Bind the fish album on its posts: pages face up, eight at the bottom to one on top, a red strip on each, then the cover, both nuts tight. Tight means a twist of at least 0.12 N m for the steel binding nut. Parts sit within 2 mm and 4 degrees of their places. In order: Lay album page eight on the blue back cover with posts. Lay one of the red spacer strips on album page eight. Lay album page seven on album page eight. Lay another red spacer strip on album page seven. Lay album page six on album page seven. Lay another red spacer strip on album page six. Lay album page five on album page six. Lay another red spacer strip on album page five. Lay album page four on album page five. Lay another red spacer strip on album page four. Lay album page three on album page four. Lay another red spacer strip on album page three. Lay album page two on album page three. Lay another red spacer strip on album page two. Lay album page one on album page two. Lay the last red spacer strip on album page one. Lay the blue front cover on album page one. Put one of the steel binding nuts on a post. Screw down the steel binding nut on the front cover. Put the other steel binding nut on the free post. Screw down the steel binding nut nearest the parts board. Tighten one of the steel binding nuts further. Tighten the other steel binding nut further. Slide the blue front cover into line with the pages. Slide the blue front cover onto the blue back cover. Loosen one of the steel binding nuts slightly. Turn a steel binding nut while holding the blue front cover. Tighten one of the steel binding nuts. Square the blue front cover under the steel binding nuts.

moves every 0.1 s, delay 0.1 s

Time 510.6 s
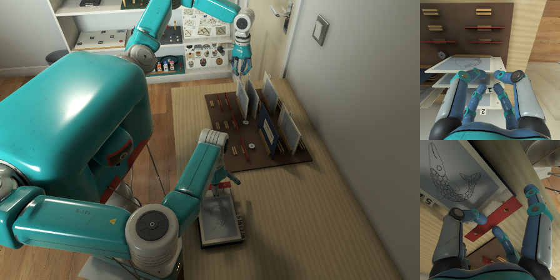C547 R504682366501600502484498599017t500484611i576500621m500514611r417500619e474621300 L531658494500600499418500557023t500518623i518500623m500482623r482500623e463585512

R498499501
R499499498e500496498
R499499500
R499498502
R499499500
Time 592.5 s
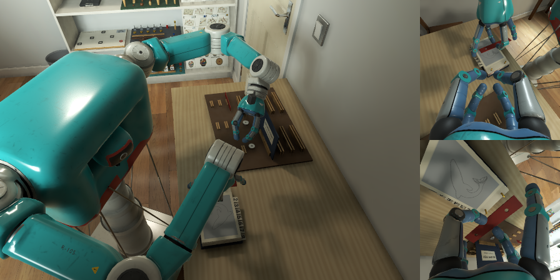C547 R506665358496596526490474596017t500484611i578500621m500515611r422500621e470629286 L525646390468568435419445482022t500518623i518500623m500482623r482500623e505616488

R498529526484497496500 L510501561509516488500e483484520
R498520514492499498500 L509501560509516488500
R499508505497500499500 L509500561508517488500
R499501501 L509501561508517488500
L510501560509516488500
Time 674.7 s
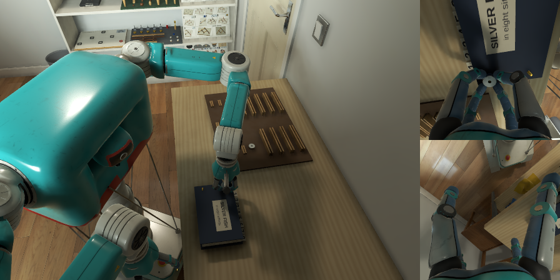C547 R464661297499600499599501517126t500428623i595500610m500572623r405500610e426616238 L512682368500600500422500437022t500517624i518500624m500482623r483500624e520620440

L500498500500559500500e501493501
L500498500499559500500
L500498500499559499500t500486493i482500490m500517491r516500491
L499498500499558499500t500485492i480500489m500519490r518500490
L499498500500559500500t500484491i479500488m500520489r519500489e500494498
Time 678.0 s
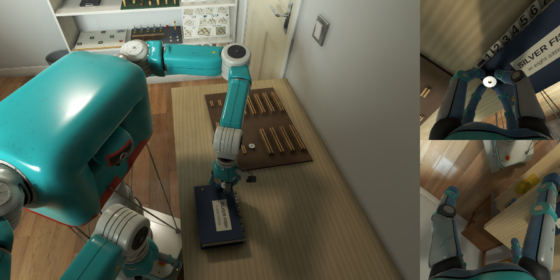C547 R464661297499600499599501517126t500428623i595500610m500572623r405500610e426616238 L512682368500600500517500401028t500520624i521500623m500479623r480500623e520613439

Lt500503499i503500500
hold
L500496500
L500488501
L502479505
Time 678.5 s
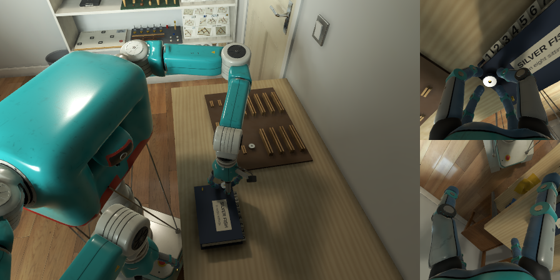C547 R464661297499600499599501517126t500428623i595500610m500572623r405500610e426616238 L512681368500600500517500401036t500525623i525500623m500476623r476500623e520613439

L507472516
L515470528
L522479542500496500500e496483542
L527488551500491500500
L529492554500481501500
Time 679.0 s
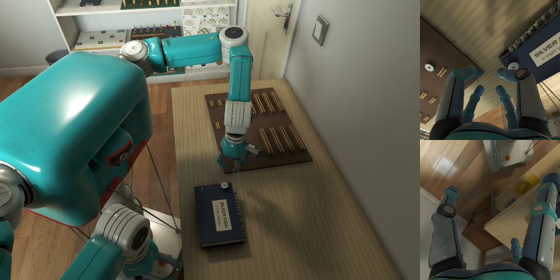C547 R464662297499600499599501517126t500428623i595500610m500572623r405500610e426616238 L520670383501600500521500402036t500525623i525500623m500476623r476500623e519605452

L529493555500472501500
L529497555500467500500
L529501553500465500500e482495539
L524511545500464500500
L518521533501464500500
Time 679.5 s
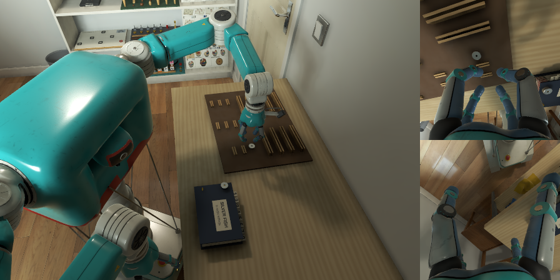C547 R464661298499600499599501517126t500428623i595500610m500572623r405500610e426616238 L537669413500600499571500429036t500525623i525500623m500476623r476500623e510602478

L510527520501464500500
L504526508500464500500
L500519501500464500500
L500511500501464500500e502503498
L499504500501464500500e501500498
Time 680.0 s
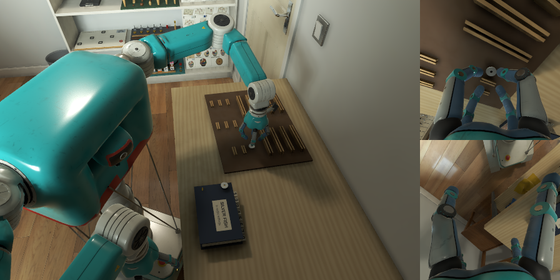C547 R464661298499600499599501517126t500428623i595500610m500572623r405500610e426616238 L540682420500600500600500491036t500525623i525500623m500476623r476500623e508608483

L499499500500463500500e501498499
L499498500500463500500
L500498500500464500500
L500498500500464500500
L499498500500463500500
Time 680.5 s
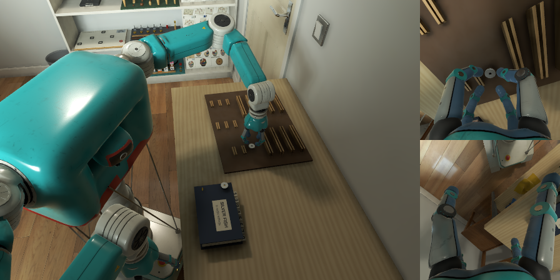C547 R464661297499600499599501517126t500428623i595500610m500572623r405500610e426616238 L541683420500600500582500557036t500525623i525500623m500476623r476500623e509608482

L499498500500463500500
L499498500500464500500
L499498500500464500500
L499498500500463501500
L500498501500463501500e501497499
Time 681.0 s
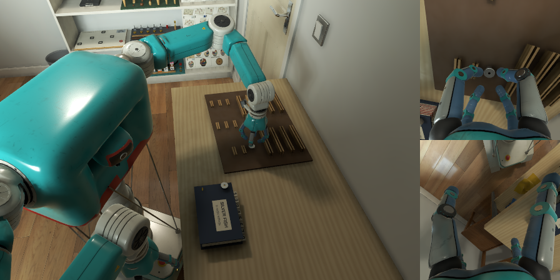C547 R464661297499600499599501517126t500428623i595500610m500572623r405500610e426616238 L540683420500600500526500597036t500525623i525500623m500476623r476500623e509608482

L500499501500464500500
L499498500500464500500
L499498500500464500500
L499498500500463500500
L499498500500463500500
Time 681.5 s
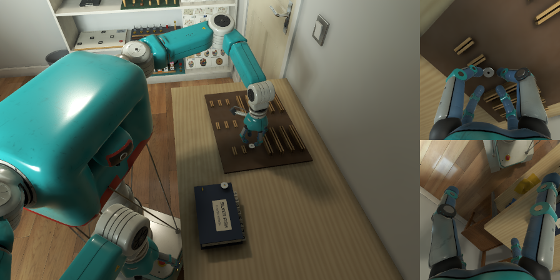C547 R464661298499600499599501517126t500428623i595500610m500572623r405500610e426616238 L540683420500600500458500591036t500525623i525500623m500476623r476500623e509608482

L500498500500464501500
L500498500500464501500e501497499
L499498500500464500500
L499498500500464500500
L499499501500463500500
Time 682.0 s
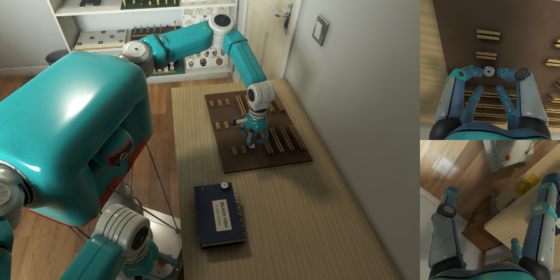C547 R464661297499600499599501517126t500428623i595500610m500572623r405500610e426616238 L540683420500600500409500542036t500525623i525500623m500476623r476500623e509607482

L499498501500463500500
L499498500500464500500
L500498500500464500500
L500498500500464501500e502497498
L499498500500463501500
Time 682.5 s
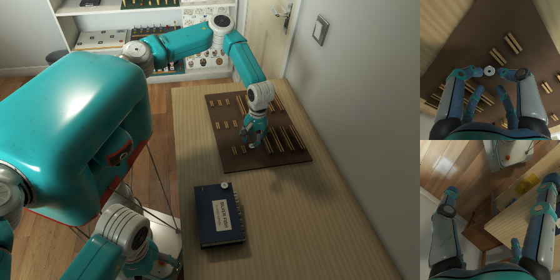C547 R464661298499600499599501517126t500428623i595500610m500572623r405500610e426616238 L540683420500600500404500474036t500525623i525500623m500476623r476500623e509608482

L499498500500463500500
L499498501500464500500
L500498501500468500500
L499498500500473500500
L499498500500482500500
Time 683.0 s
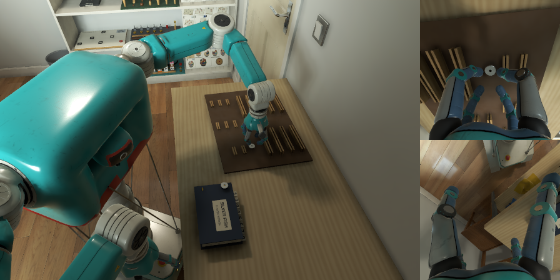C547 R464661298499600499599501517126t500428623i595500610m500572623r405500610e426616238 L540683420500600500440500420036t500525623i525500623m500476623r476500623e509607482

L499498500500491500500
hold
hold
L499504499
L499510498501500500500
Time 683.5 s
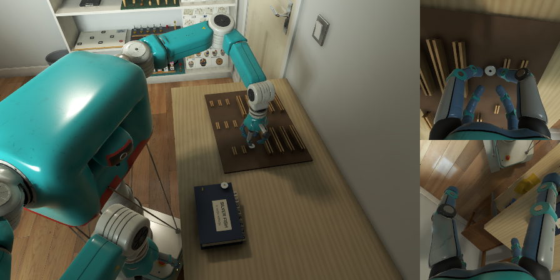C547 R464661298499600499599501517126t500428623i595500610m500572623r405500610e426616238 L540683420500600499450499413036t500525623i525500623m500476623r476500623e509608482

L500515498
L499517499t500497500i496500500m500504500r504500500
L499513500t500496500i495500500r505500500
L500506500t500496500i495500500m500504500e501500498
L499501500t500496500i495500500m500504500r505500500
